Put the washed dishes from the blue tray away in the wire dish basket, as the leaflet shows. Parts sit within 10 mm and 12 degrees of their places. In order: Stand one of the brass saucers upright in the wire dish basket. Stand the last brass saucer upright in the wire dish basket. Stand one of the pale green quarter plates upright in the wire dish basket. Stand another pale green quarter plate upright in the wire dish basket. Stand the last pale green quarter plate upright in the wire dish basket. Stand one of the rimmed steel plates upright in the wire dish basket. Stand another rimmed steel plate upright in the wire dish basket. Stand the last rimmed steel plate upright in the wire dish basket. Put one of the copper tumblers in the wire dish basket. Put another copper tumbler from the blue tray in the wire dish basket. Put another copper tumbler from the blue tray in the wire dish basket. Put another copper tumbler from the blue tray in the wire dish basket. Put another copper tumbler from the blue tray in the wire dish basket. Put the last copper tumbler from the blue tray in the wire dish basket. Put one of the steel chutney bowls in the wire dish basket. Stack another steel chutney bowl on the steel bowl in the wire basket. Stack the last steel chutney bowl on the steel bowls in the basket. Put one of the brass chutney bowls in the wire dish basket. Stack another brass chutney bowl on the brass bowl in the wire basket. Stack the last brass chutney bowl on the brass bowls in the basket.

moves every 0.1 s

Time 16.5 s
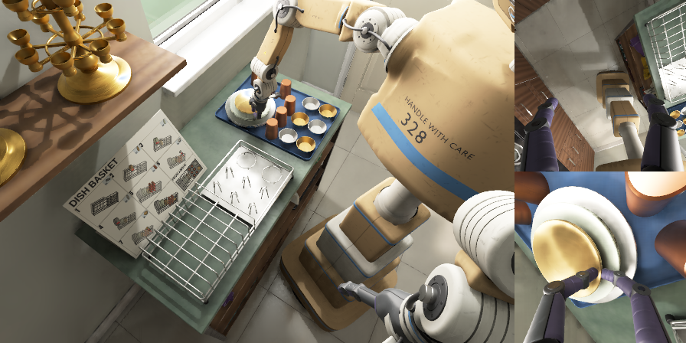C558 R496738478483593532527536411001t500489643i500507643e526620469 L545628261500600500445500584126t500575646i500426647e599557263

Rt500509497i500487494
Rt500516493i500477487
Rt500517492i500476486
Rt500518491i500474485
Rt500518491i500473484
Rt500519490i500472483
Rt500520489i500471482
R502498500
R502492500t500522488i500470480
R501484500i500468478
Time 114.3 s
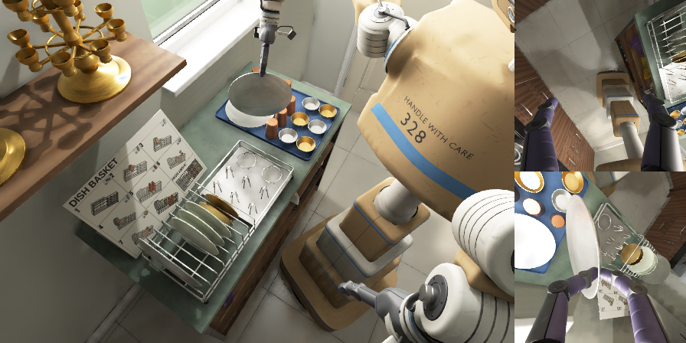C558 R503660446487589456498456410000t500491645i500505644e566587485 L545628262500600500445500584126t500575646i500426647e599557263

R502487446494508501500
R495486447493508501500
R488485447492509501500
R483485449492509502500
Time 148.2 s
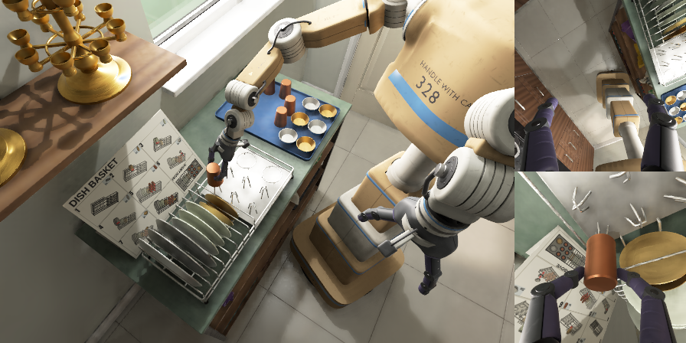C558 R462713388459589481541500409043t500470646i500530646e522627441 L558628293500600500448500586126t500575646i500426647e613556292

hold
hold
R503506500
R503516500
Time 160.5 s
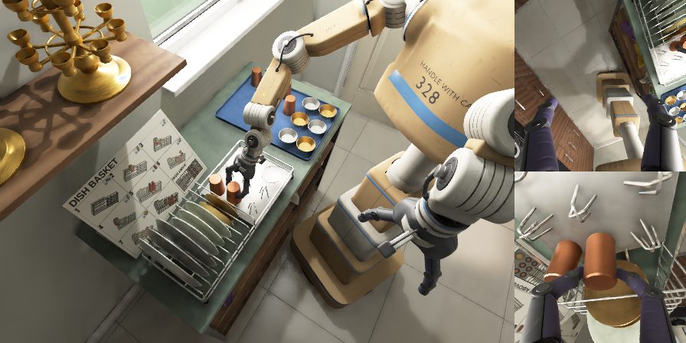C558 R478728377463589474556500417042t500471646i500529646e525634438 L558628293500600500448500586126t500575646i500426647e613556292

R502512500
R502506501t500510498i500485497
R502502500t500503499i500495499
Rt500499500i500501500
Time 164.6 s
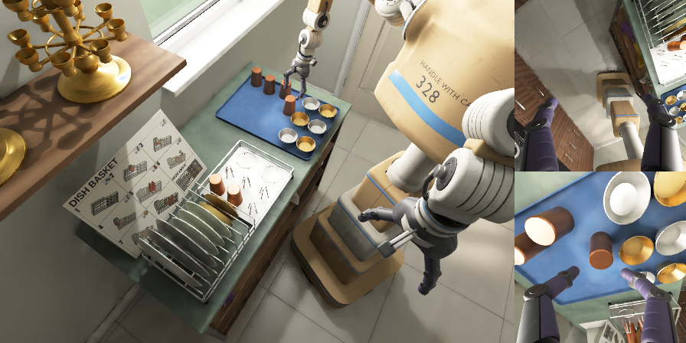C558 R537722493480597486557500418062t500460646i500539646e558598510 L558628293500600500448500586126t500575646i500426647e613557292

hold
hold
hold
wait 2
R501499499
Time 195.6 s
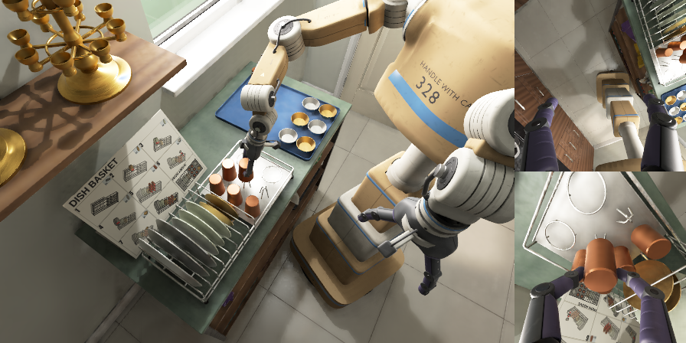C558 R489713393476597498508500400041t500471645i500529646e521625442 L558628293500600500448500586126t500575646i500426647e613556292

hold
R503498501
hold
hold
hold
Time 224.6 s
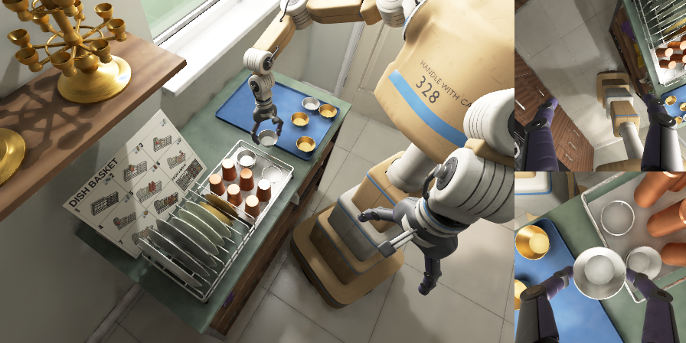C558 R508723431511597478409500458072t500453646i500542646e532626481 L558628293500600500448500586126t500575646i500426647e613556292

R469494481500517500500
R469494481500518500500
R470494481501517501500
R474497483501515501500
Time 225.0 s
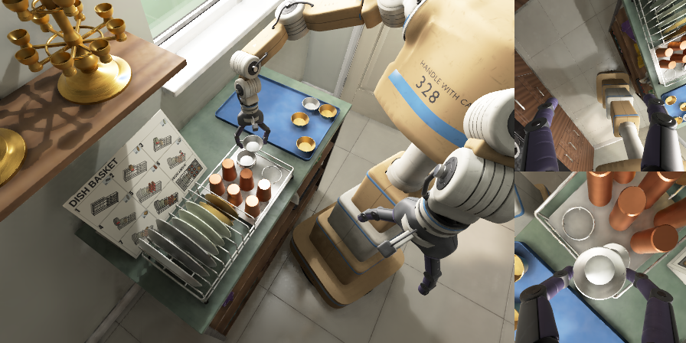C558 R493722423505597476402501483072t500453646i500542646e528628471 L558628293500600500448500586126t500575646i500426647e613556292

R479501487500512501500
R488505492500508501500
R496508497
R501506500
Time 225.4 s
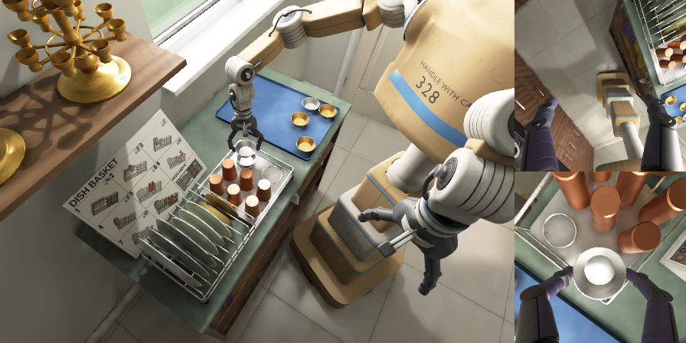C558 R488725420503597476400501492072t500453646i500542646e526630464 L558628293500600500448500586126t500575646i500426647e613556292

R502501499500500501500
hold
R502498500
hold
hold
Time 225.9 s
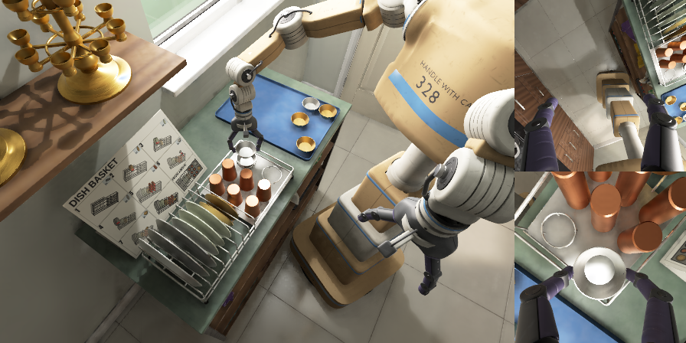C558 R488726420502597476400500492072t500453646i500542646e526631464 L558628293500600500448500586126t500575646i500426647e613556292

hold
hold
hold
R503497500
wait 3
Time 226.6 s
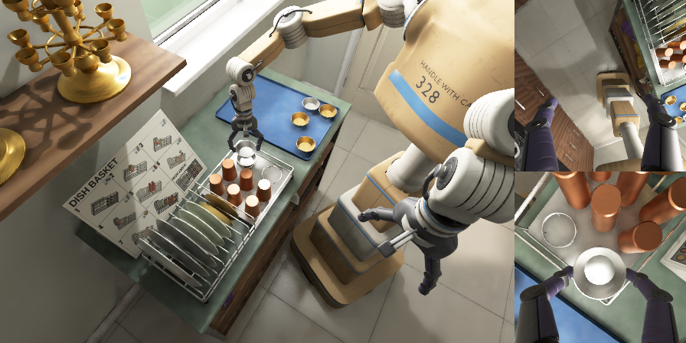C558 R488725420502597476400500492072t500453646i500542646e526631464 L558628293500600500448500586126t500575646i500426647e613556292

R502507499
R503516499
R503519500
R503518500
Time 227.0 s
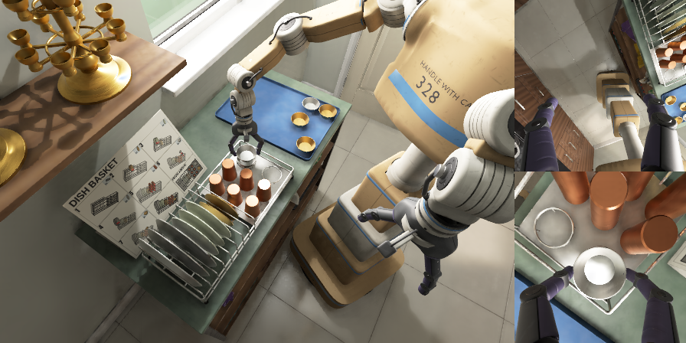C558 R489733420503597476400501492072t500453646i500542646e527634460 L558628293500600500448500586126t500575646i500426647e613556292

R503513499
R502506500t500504500i500494500
R502501500t500501500i500498500
Rt500499500i500501500
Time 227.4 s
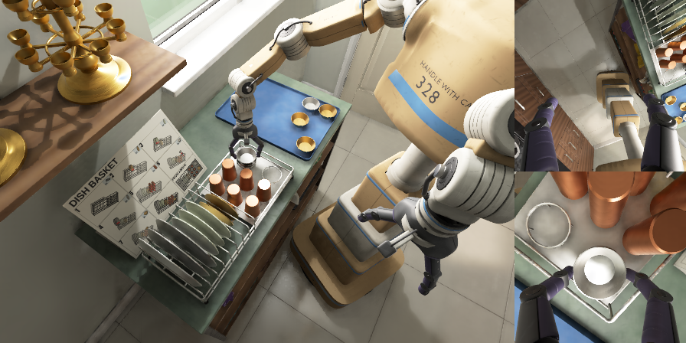C558 R489736420502597476400501492073t500453646i500542647e527636457 L558628293500600500448500586126t500575646i500426647e613556292

Rt500498500i500502500
Rt500498500
hold
Rt500495500i500508500
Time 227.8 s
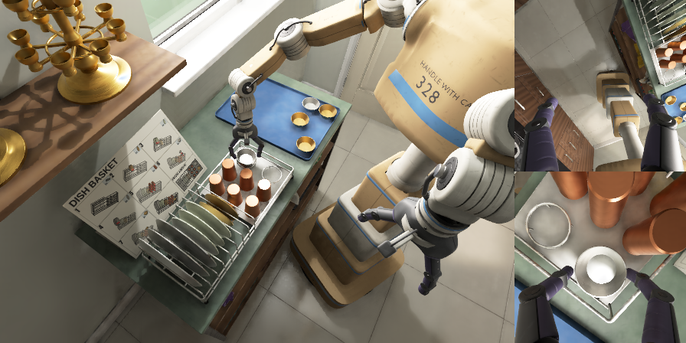C558 R489736420502597476400500492077t500451646i500544647e527636457 L558628293500600500448500586126t500575646i500426647e613556292

Rt500497500i500508500
Ri500506500
hold
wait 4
R503488500
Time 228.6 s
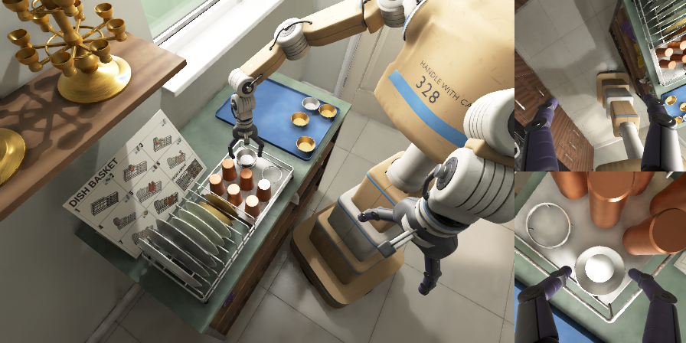C558 R489736420502597476400500492086t500448646i500551647e527636457 L558628293500600500448500586126t500575646i500426647e613556292

R505478502
R511472510e499484527
R520471518500499500500
R529481528500498499500
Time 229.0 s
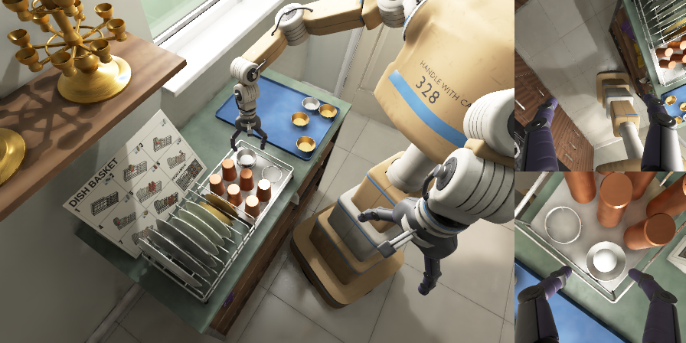C558 R493726424502597476400500492086t500448646i500551647e528630470 L558628293500600500448500586126t500575646i500426647e613556292

R535492536500497499500
R537498538499497500500
R537500538499497500500t500499500i500501500
R537501538
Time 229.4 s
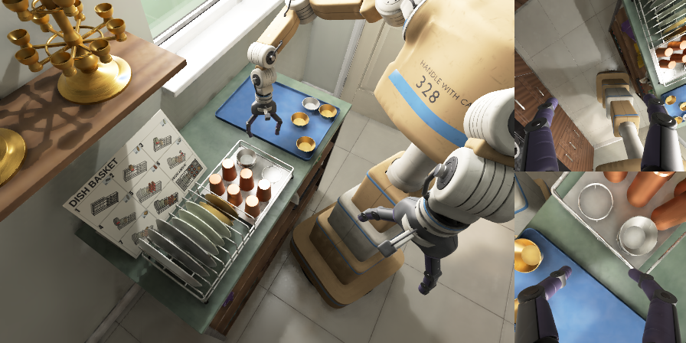C558 R508724440502597476401499488087t500448646i500551647e537624489 L558628293500600500448500586126t500575646i500426647e613556292

R537501538500498499500
R538500539500497499500
R537500538499497500500t500499500i500501500
R537500538499497500500
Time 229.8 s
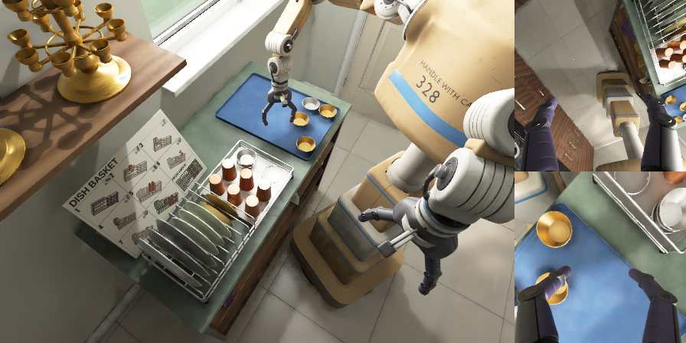C558 R523725457504597476401500484088t500447646i500552647e545615500 L558628293500600500448500586126t500575646i500426647e613556292

R537500539500497500500
R538500539500498500500
R538500539500498500500
R537500538500497500500
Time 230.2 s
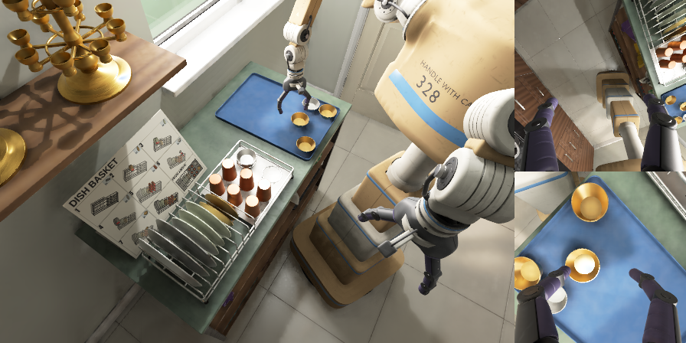C558 R539726474505597477402500480089t500447646i500553647e550605505 L558628293500600500448500586126t500575646i500426647e613557292

R537501538
R537501539500498500500
R536501538500497500500
R531503532
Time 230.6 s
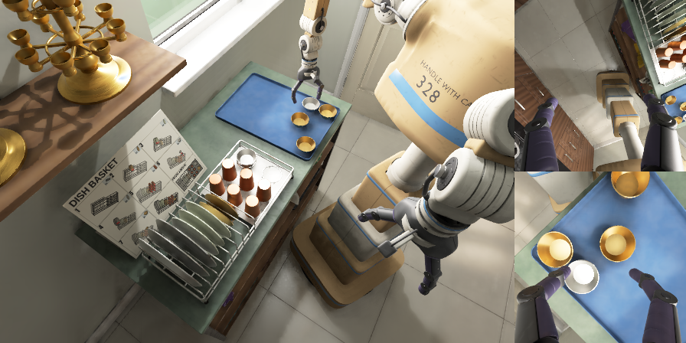C558 R554727490506597477403500476089t500447646i500553647e552602507 L558628293500600500448500586126t500575646i500426647e613557292

R525506525500499500500
R516509514500499501500
R507510505
R503506501500500500500
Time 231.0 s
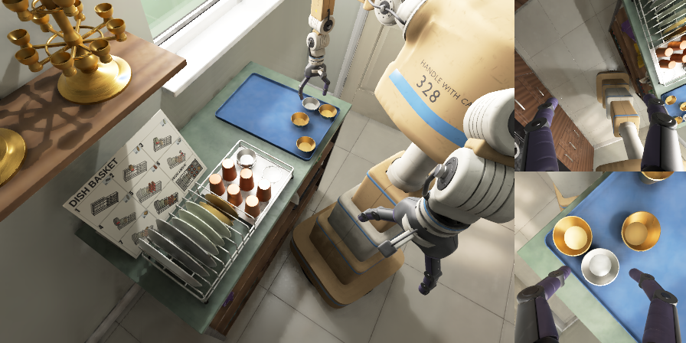C558 R561731497506597476403500475089t500447646i500553647e553607507 L558628293500600500448500586126t500575646i500426647e613557292

hold
R501499499
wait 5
R501499499
hold
hold
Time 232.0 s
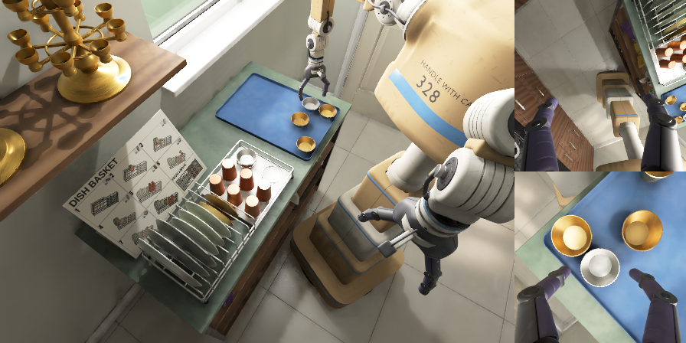C558 R561732497506597476403500475089t500447646i500553647e553607507 L558628293500600500448500586126t500575646i500426647e613557292

hold
R501507500
R501516500
R501520500
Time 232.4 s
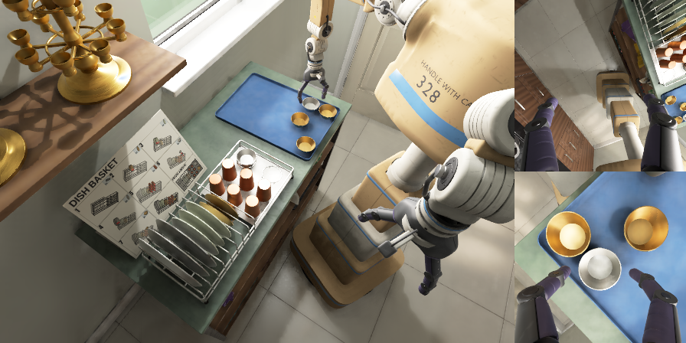C558 R561737497506597476403500475089t500447646i500553647e554611507 L558628293500600500448500586126t500575646i500426647e613557292

R501520500
R501516500
R502510500
R502504500
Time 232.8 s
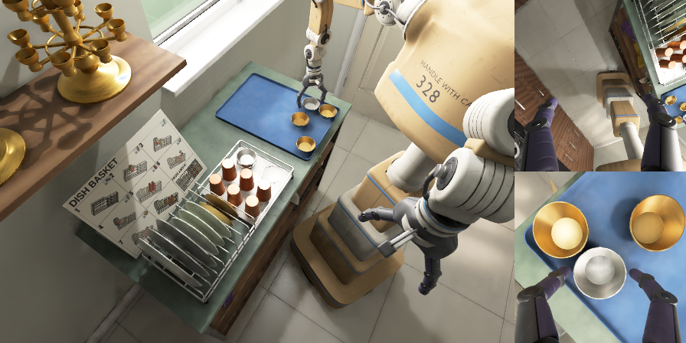C558 R561743497506597476403500475089t500447646i500553647e555619505 L558628293500600500448500586126t500575646i500426647e613557292

hold
hold
Rt500507500i500494500
Rt500513500i500488500
Ri500488500
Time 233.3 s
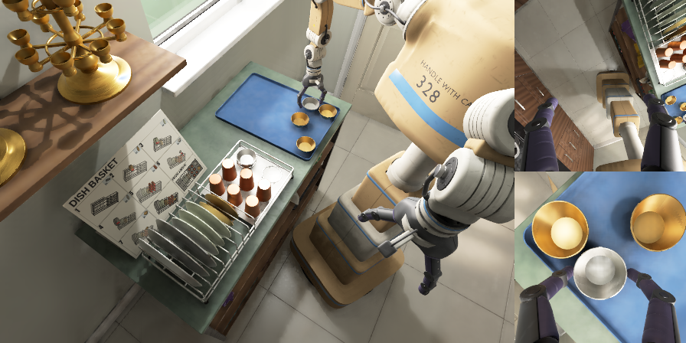C558 R561743498506597476403500475074t500455646i500546647e555619505 L558628293500600500448500586126t500575646i500426647e613557292

Rt500500501i500497500
Rt500499500i500496500
hold
Rt500504500i500495500
Rt500506500i500494500
hold
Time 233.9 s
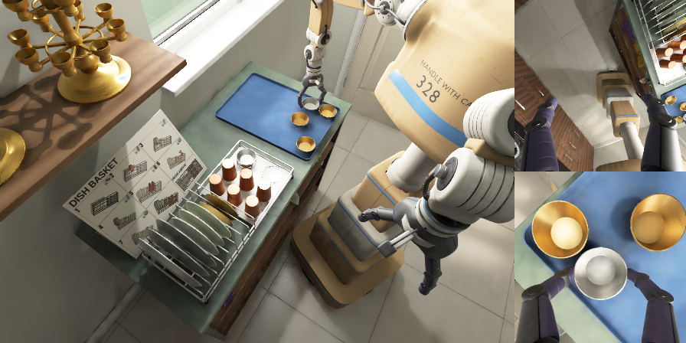C558 R561743498506597476403500475073t500455646i500544647e555619505 L558628293500600500448500586126t500575646i500426647e613557292

R501497499i500494500
R501489499i500493500
R499479498
R493470491
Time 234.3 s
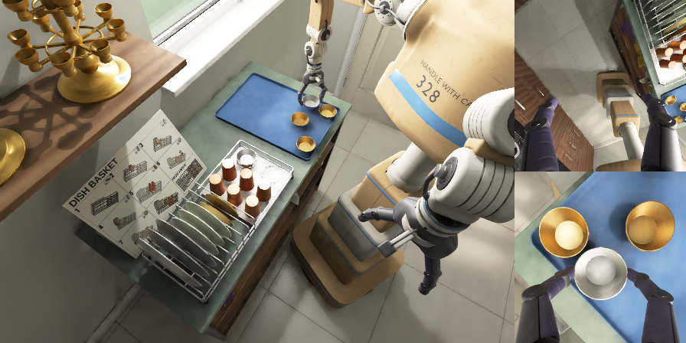C558 R560738497506597477403500475073t500455646i500544647e554615506 L558628293500600500448500586126t500575646i500426647e613557292

R486468482500501500500
R476476472500502500500
R469485465499502500500
R466490461499502500500
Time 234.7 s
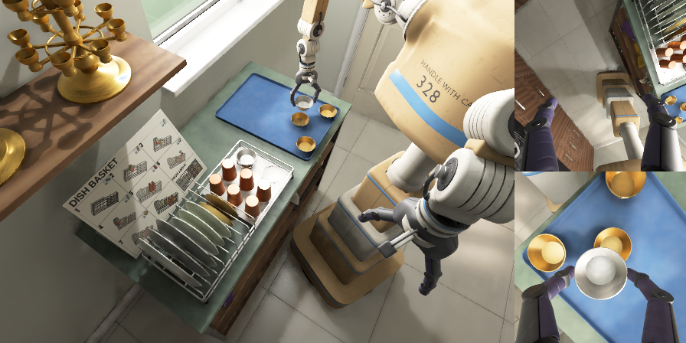C558 R549729484505597476403500478073t500455646i500544647e552605506 L558628293500600500448500586126t500575646i500426647e613557292

R466492462500502500500
R467493461500502500500
R467492461500503500500
R466492461500503500500
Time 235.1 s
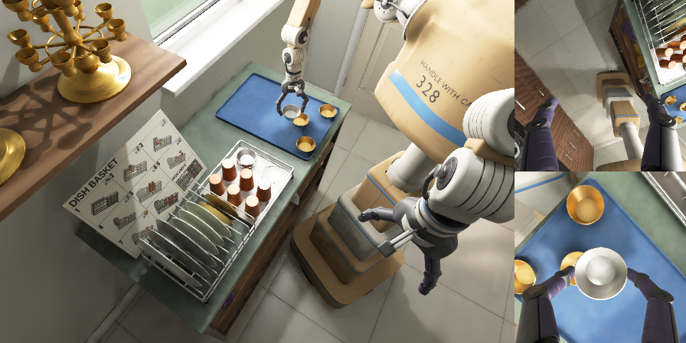C558 R533726467504597476402500482073t500455646i500544647e549608504 L558628293500600500448500586126t500575646i500426647e613557292

R465492460500502500500
R465493460500502500500e483521483
R467493461500503500500
R466492461
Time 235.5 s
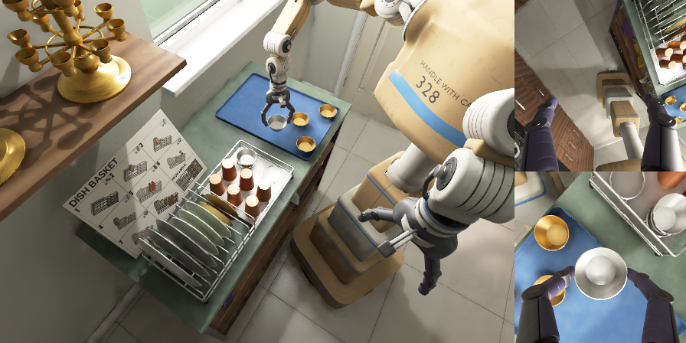C558 R518724450504597476401500485073t500455646i500544647e543616498 L558628293500600500448500586126t500575646i500426647e613557292

R466492461500502500500
R466492462501503500500
R466492461501503501500
R466492460500503501500
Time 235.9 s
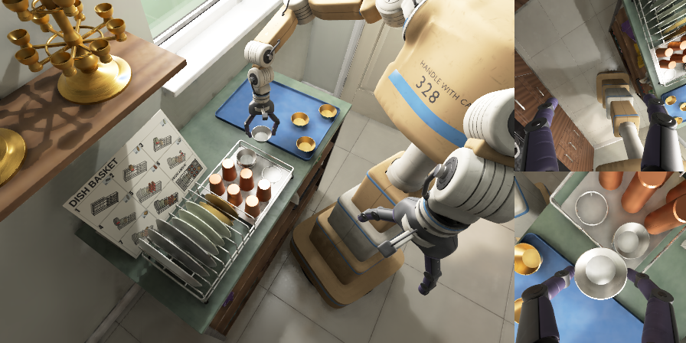C558 R502721433503597476401500489073t500455646i500544647e534624485 L558628293500600500448500586126t500575646i500426647e613557292

R468493463
R472496467500502501500
R479500473
R488505485501501501500
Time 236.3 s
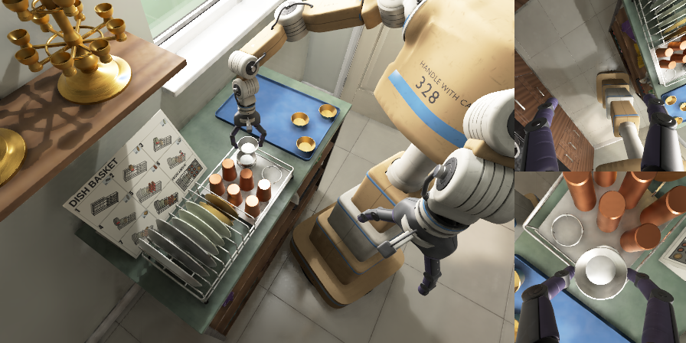C558 R490721420502597475400500491073t500455646i500544647e527628470 L558628293500600500448500586126t500575646i500426647e613556292

R496508494
R500505499
R502501500
hold
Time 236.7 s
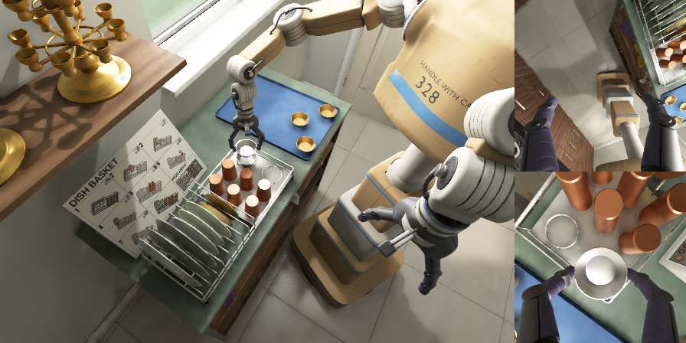C558 R489723420502597476400500492073t500455646i500544647e526630466 L558628293500600500448500586126t500575646i500426647e613556292

hold
hold
hold
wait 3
R502507500
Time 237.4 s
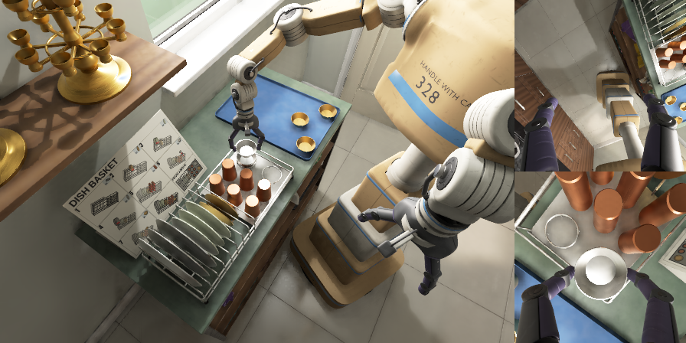C558 R489723420502597476400500492073t500455646i500544647e527630466 L558628293500600500448500586126t500575646i500426647e613556292

R502516499
R502519499
R502517499
R502512500
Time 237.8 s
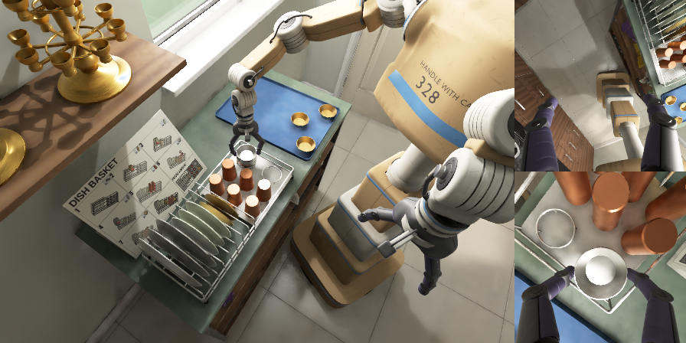C558 R489732419502597476400500492073t500455646i500544647e527634461 L558628293500600500448500586126t500575646i500426647e613556292

R501506500t500504500i500495500
Rt500501500i500498500
Rt500499500i500501500
R502498500t500497500i500503500
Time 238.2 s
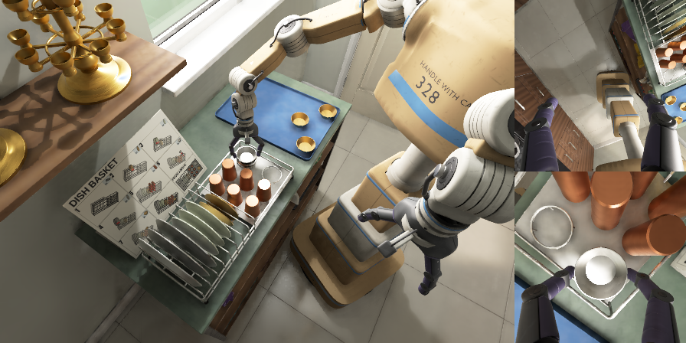C558 R489734419502597476400500492074t500454646i500545647e527635460 L558628293500600500448500586126t500575646i500426647e613556292

Rt500495500i500505500
Rt500493500i500507500
Rt500496500i500505500
Ri500502500
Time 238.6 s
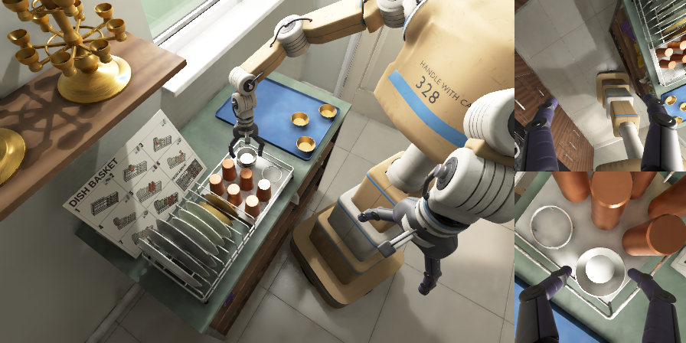C558 R489734419502597476400500492087t500448646i500551647e527635460 L558628293500600500448500586126t500575646i500426647e613556292

hold
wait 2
R503489500
R504479502
R511472509
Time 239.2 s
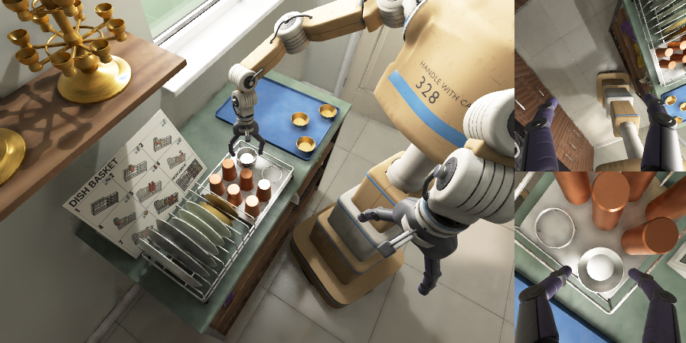C558 R489730420501597476400499492087t500448646i500551647e527633463 L558628293500600500448500586126t500575646i500426647e613556292

R519471516e504483533
R529481525e510484538
R536493531499500499500t500499500i500501500
R539500534
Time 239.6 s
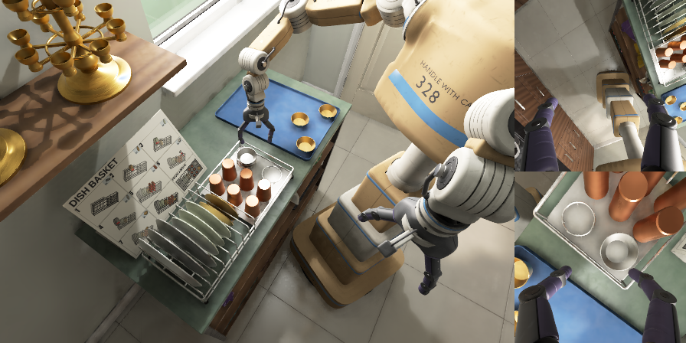C558 R500722430501597476400499492087t500448646i500552647e532627481 L558628293500600500448500586126t500575646i500426647e613556292

R539502535
R539502535
R538502535
R538502535
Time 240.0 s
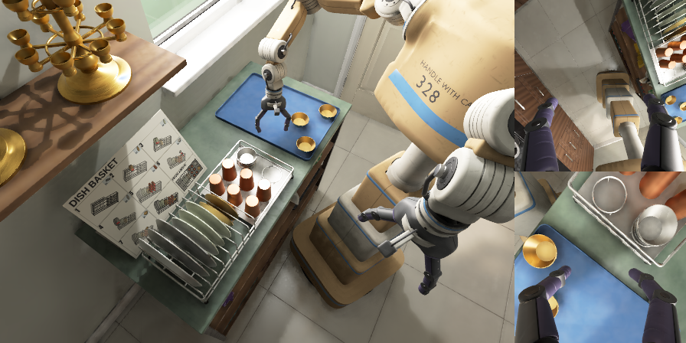C558 R516724445501597476400499492088t500447646i500552647e541620495 L558628293500600500448500586126t500575646i500426647e613556292

R539502535
R539502535
R538502534t500499500i500501500
R538502536
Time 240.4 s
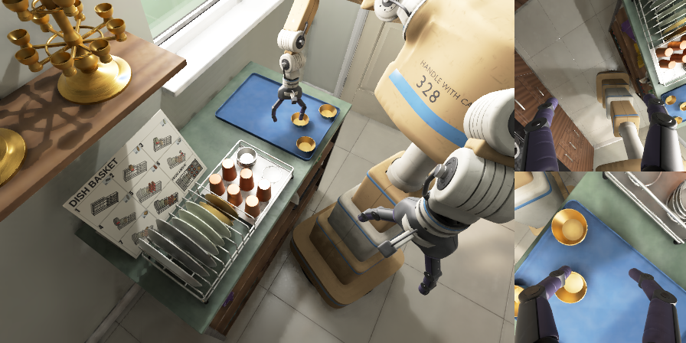C558 R533725461502597476400500492089t500447646i500552647e548610503 L558628293500600500448500586126t500575646i500426647e613556292

R536503533
R532505529
R525507522
R515509513
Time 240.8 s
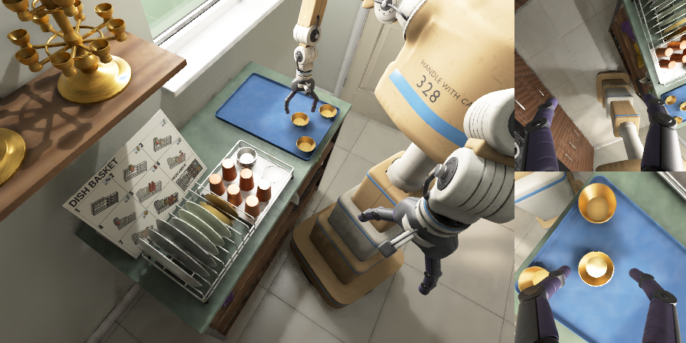C558 R546728473502597476400500492090t500446646i500553647e551606506 L558628293500600500448500586126t500575646i500426647e613557292

R507510504
R503506501
hold
R501499500
